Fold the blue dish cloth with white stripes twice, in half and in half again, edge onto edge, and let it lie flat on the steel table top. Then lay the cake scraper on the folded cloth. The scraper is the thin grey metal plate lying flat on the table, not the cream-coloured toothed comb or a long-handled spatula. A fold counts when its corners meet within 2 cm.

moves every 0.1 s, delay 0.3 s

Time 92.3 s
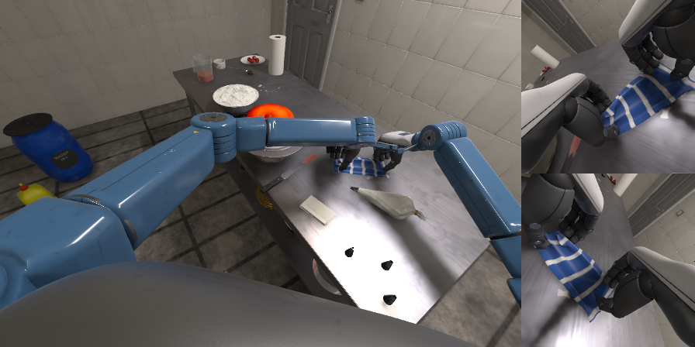C548 R631656404508600503483498599035t521538677i530594678m506595678r483596672l461599655e647618266 L589657406499600502478501402052t521467676i529391678m506395678r482397673l461395655e470584357

hold
L499504499501500500500
hold
hold
Rt501498501i500502500 L499493500
L498486501t501504501m500499500r500499500l500498500
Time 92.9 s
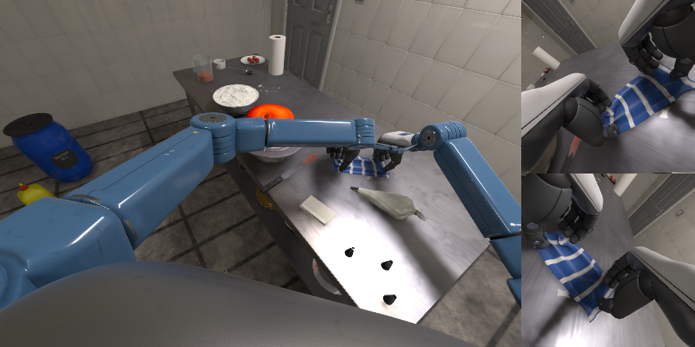C548 R631657404508600503484498599035t521538676i530594678m506595678r483596672l461599655e647618266 L589657406500600502478502403052t521467676i529391678m506395678r482397673l461395655e469585357

R499504498 L498479505500500500500t500505500i500501500m500498500r500496500l500496500
L497477510498500500500t500505500r500495500l500495500
L496478518496501501500
Ri499501500 L495482524494501501500
L494486523494501500500e509489501
L495488519495501500500e508490500
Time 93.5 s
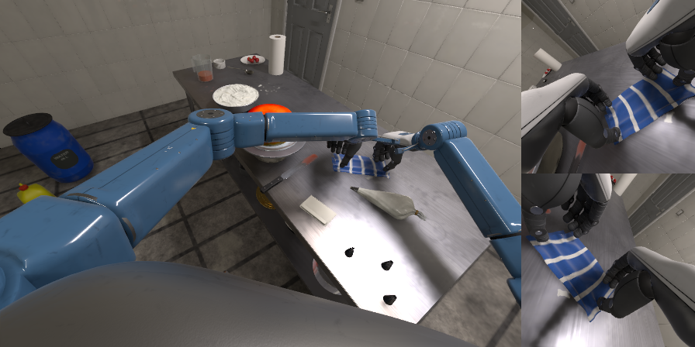C548 R631656404508600503484499599035t521538676i530595678m506595678r483596672l461599655e647618266 L588650408499600502478502403058t521472676i529392678m506394678r482394673l461391655e468581358

Ri500500501 L497492510
hold
L499499499
Ri501500500
L499500499t500498500m500501500r500503500
